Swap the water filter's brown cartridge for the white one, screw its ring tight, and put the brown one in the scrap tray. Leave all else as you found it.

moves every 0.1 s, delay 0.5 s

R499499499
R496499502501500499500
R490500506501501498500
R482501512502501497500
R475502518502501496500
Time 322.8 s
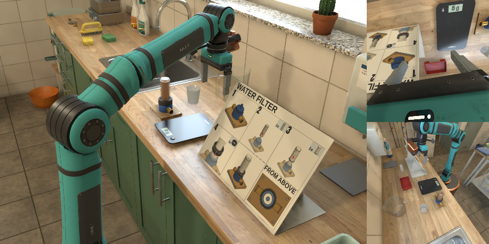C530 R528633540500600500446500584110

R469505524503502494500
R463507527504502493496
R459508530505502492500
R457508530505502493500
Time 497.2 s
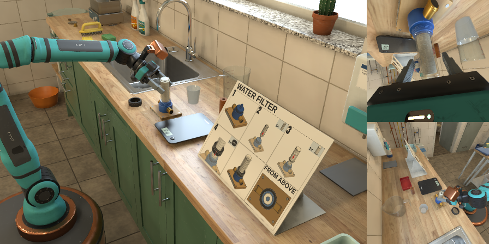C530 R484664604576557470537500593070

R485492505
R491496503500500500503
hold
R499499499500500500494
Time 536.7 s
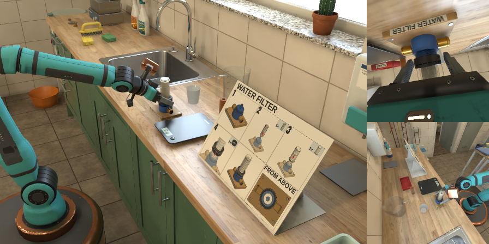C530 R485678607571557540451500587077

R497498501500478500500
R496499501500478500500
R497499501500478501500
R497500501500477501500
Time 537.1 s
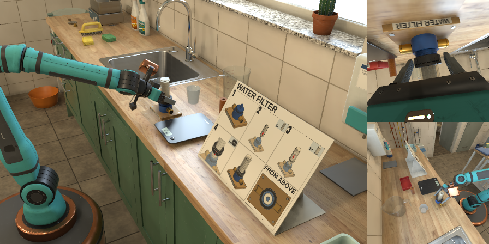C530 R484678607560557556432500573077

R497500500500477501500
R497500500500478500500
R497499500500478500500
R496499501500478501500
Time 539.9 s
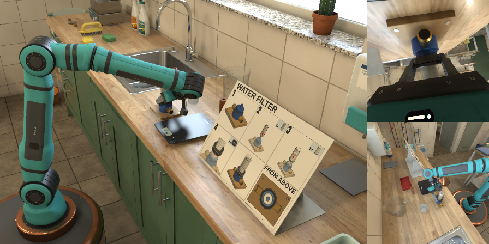C530 R480678607450558565421500439058

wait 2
R499499501500503500500
R499499501500506500500
R499498501500510500500
R500498502500513500500
R500498502500516500500
R501498503500519500500
R501499503500520500500
R502499503500520500500
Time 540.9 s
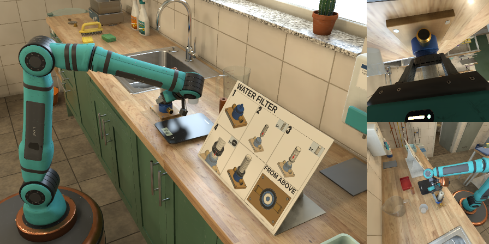C530 R480678607451557565420500440058

R502499503500520500500
R502499502500521500500
R502499502500521500500
R502499502500521500500
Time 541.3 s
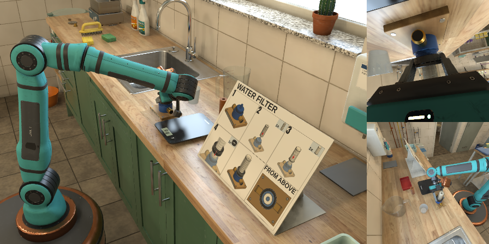C530 R480678608465557574410500457058

R502500502500521500500
R502500503500521500500
R502500502500520500500
R502499502500520500500
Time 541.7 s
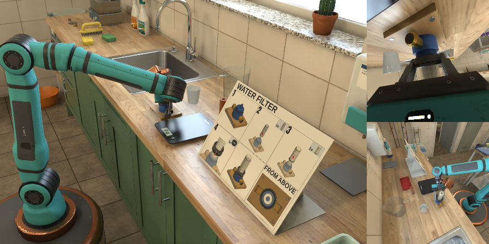C530 R481678608484557580402500481058

R502499501500520500500
R502499501500521500500
R502498501500521500500
R502498501500521500500
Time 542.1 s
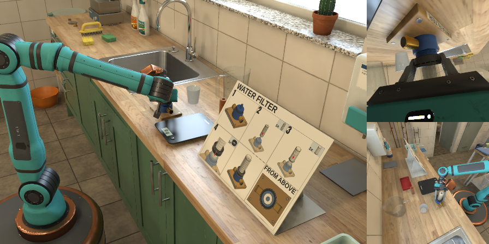C530 R482678608506557582400500507058

R502498500500520500500
R502498500500520500500
R502498500500520500500
R502498500500521500500
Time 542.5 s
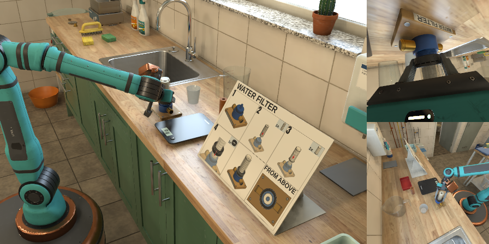C530 R483678608526557578405500532058

R501498499500521500500
R501499499500520500500
R501499499500519500500
R501499499500517500500
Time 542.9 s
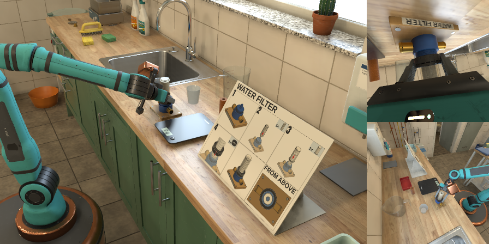C530 R483678608545558568417500555058

R501499499500515500500
R500499499500513500500
R500499499500512500500
R500498499500511500500
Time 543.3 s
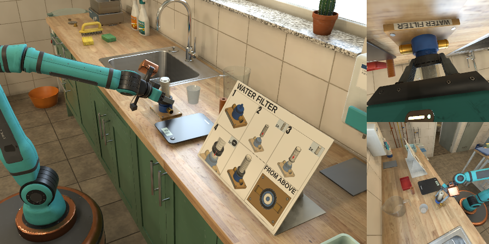C530 R484678607561558554434500575058

R500498499500509500500
R500498500500508499500
R500498500500508499500
R500498500500508500500
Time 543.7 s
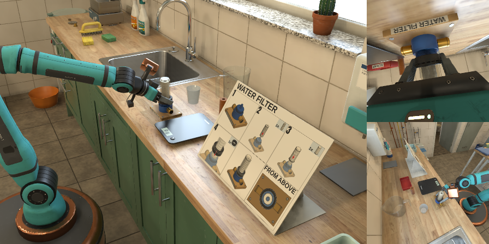C530 R485678607571558541450500587058

R500499500500508500500
R500499500500507499500
R500499500500507500500
R500498500500508500500
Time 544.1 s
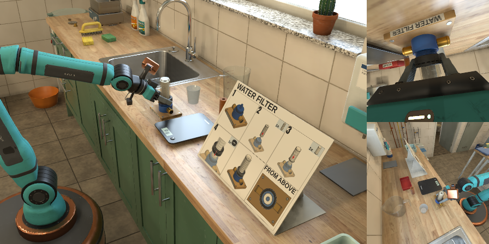C530 R485678606575558531462500592058

R500499500500509500500
R500499499500509500500
R500499499500510500500
R500499499500511500500
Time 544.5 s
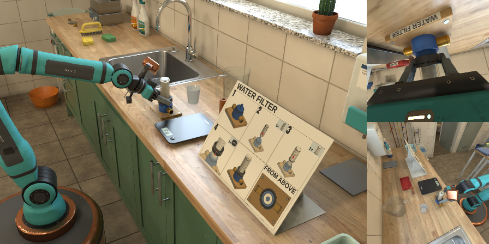C530 R485678606578558523472500596058

R500499499500513500500
R500499499500514500500
R500499499500517500500
R499499499500519500500
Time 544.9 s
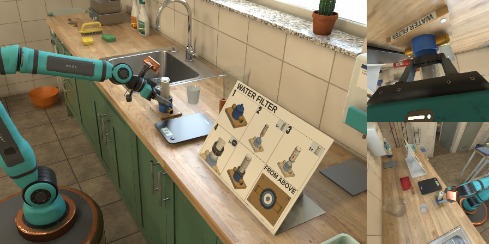C530 R485678606580558515482500598058

R500499498500520500500
R500499498500520499500
R500499498500520499500
R499499498500520499500
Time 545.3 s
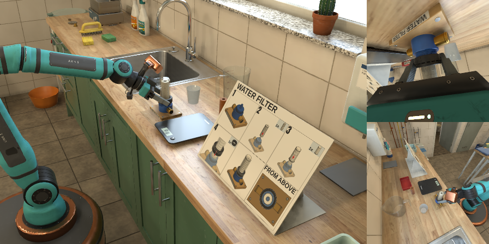C530 R485678605582558502498500600058

R499499498500520499500
R499498498500520500500
R499498498500520500500
R498498498500521499500
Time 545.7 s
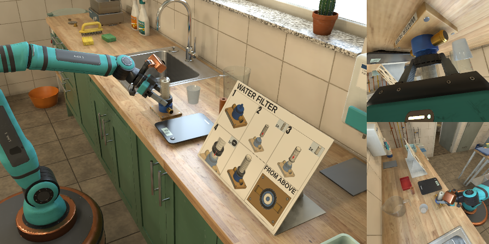C530 R485678604580558482522500598058

R498499498500521499500
R498499499500521499500
R498499499500520499500
R498500499500520500500
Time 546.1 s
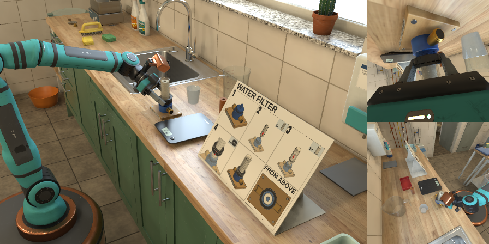C530 R485678604573557463546500589058

R498500499500520500500
R498500499500520500500
R498500499500518499500
R498500499500516499500
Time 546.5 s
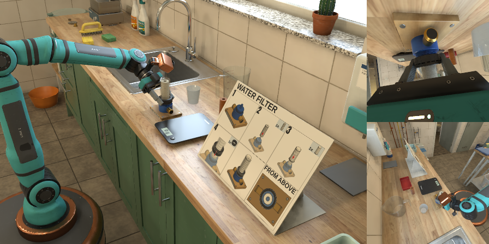C530 R484678603561557445567500574058

R498500499500512500500
R498499500500509500500
hold
hold
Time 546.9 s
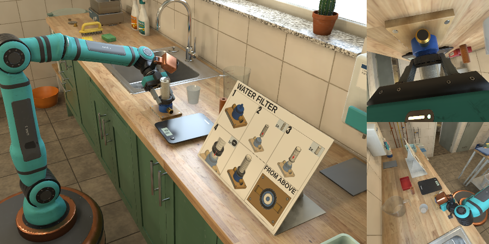C530 R484678602547557433582500558058

hold
R499499500500500500518
hold
hold
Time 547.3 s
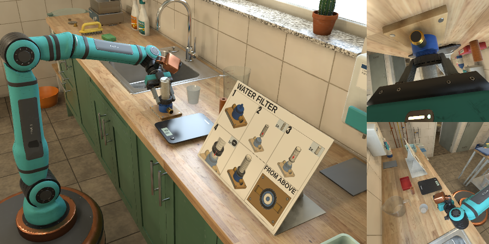C530 R483678602533557425591500541058

hold
hold
R499498500500498500500
R499499500500495500500
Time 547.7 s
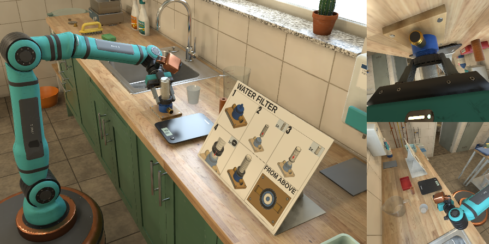C530 R483678602532557425592500539068

R500498500500490500500
R501499500500486500500
R501499500500482500500
R501499501501479499500
R501499501501478499500
R501498501501478500500
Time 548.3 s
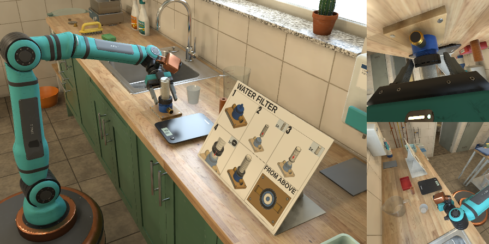C530 R483678602534557425591500541076

R501499501500478500500
R501499501500478500500
R500499501500477499500
R500499501501477500500
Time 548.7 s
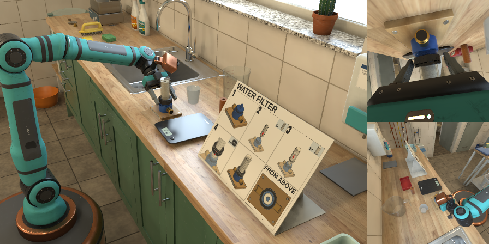C530 R484678603548557433581500559076

R500498502501477500500
R501498502501478500500
R501499502501478500500
R500499502501478500500
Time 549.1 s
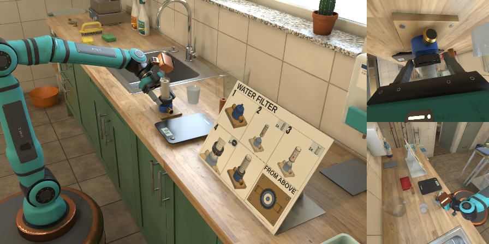C530 R485678603564557449562500579076

R500499502500478500500
R499500502500478500500
R499500502501478500500
R499499501501479500500
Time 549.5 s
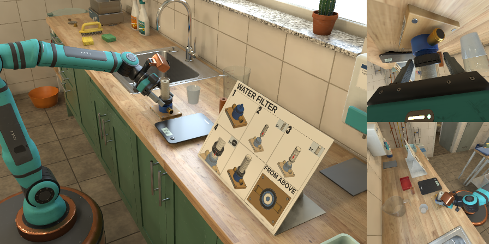C530 R485678604575557466541500591076

R499498501501482500500
R499498501500484499500
R498499501500486500500
R498499501500488500500
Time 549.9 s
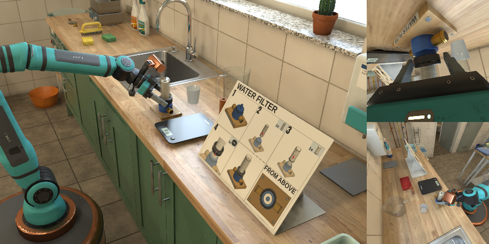C530 R485678605581558490511501599076

R498499501500489500500
R499499502500490500500
R499499501500491500500
R499499502500491500500
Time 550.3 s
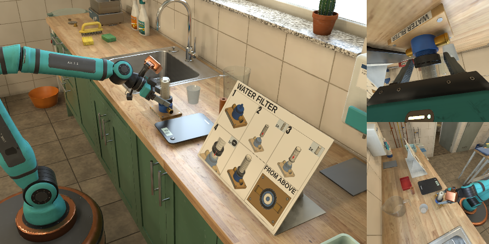C530 R485678605581558508490500599076

R499499501500491500500
R498499501500490500500
R499499500500490500500
R499499500500489500500
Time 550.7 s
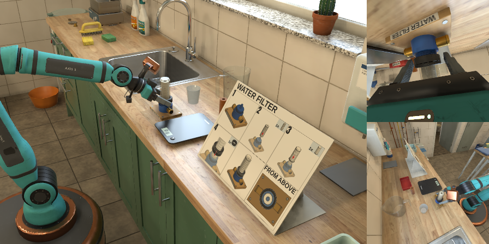C530 R485678606579557522473500596076

R499499500500487500500
R499499501500485500500
R499499502500483500500
R499499502500481500500
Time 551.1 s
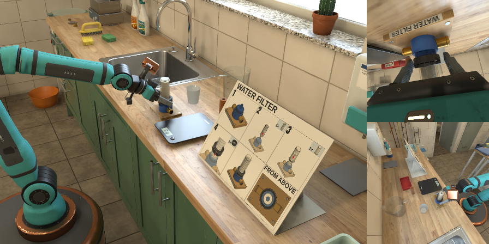C530 R485678607576558531463500593076

R498498502501479500500
R497498501501478500500
R497499501500478500500
R497499501500478500500
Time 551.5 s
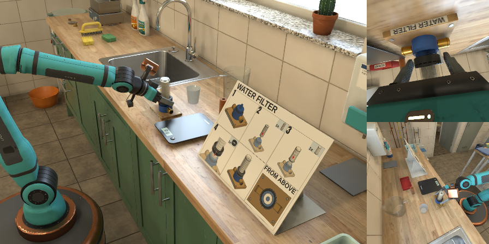C530 R485678607570558542449500586076

R497499501500478500500
R497500501500478500500
R497500500500478500500
R497500500500478500500
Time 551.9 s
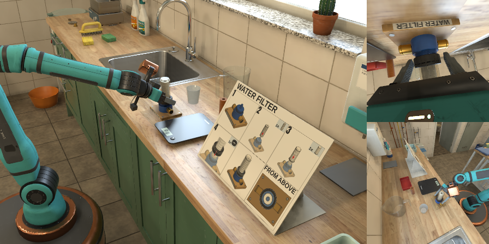C530 R484678608558557558429500571076

R497500501500477501500
R497499501500477501500
R497499501500477501500
R497499501500478500500
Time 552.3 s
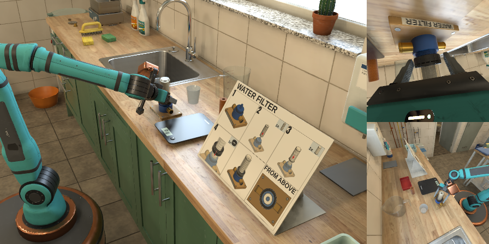C530 R483678608540557572413500549076

R497499501499478500500
R496500500499478501500
R496499500500478501500
R496499500500478501500
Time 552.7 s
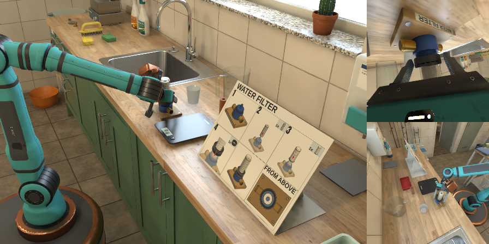C530 R483678608519557580403500523076

R496499500500477500500
R496500499499477500500
R496500499500477500500
R497499499500478501500
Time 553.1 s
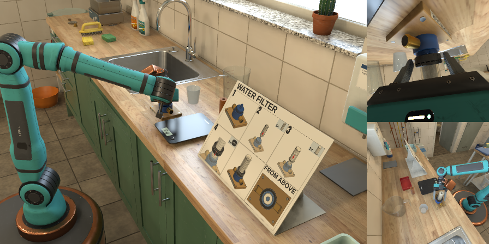C530 R482678608497557582400501496076

R496498499500480501500
R497498499499483500500
R496499500499487500500
R498500500500491500500
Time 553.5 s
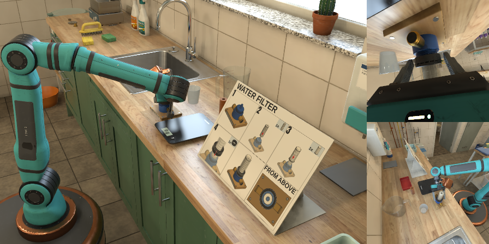C530 R481678608474557578405501468076

hold
R499499500500498500500
hold
R498499501500500500460
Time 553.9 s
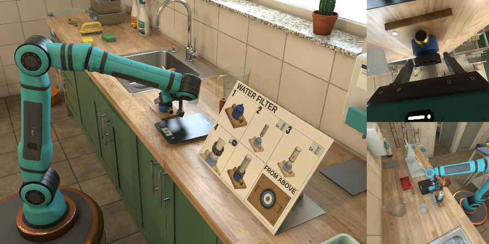C530 R480678607455557569416500445076

R499499501500500500460
R499499500500500500460
R499499500500500500490
R499499500500500500490
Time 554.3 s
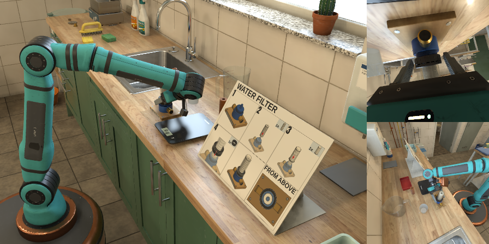C530 R480678607450557565421500439076

R499499501500500500490
hold
hold
hold
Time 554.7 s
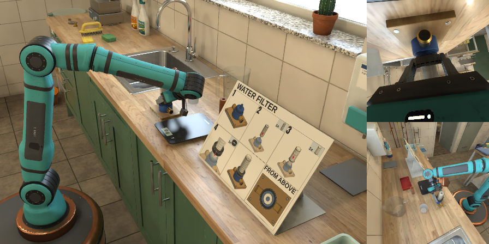C530 R480678607449557565421500438058

hold
R499499501500503500500
R500499501500506500500
R500499501500510500500
R501499501500513500500
R501499501500517500500
R501499501500519500500
R501499501500520500500
R501499501500520500500
R501498501500521500500
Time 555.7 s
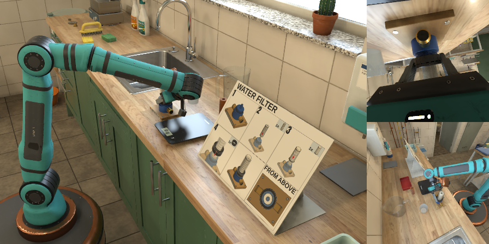C530 R480678608452557567419500442058

R501498500500521500500
R502498500500521500500
R502498500500520500500
R502498500500520500500
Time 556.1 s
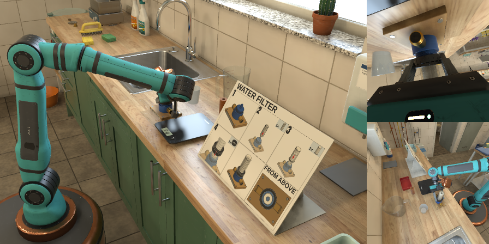C530 R480678608467557575408500460058

R502498501500520500500
R502498501500521500500
R502499501500521500500
R502499501500520500500
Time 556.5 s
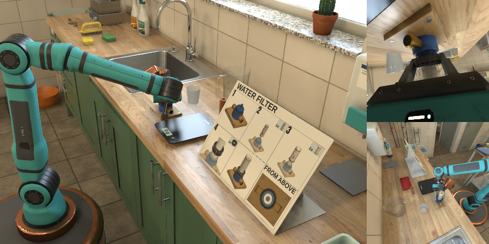C530 R481678608490557582401500488058

R502499500500520500500
R502499500500520500500
R502499500500521500500
R502499500500520500500
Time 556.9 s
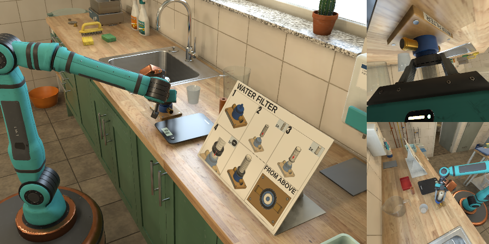C530 R482678608511557581401500514058

R502499500500520500500
R502499499500520500500
R501499499500521500500
R501499499500520500500
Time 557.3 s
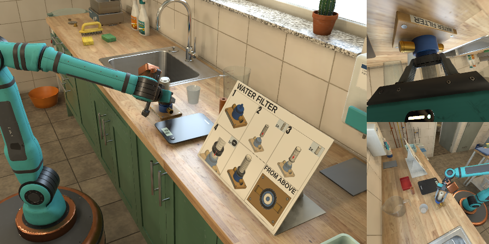C530 R483678608531557576408500538058

R501499499500520500500
R501499499500519500500
R501499499500518500500
R501499500500515500500
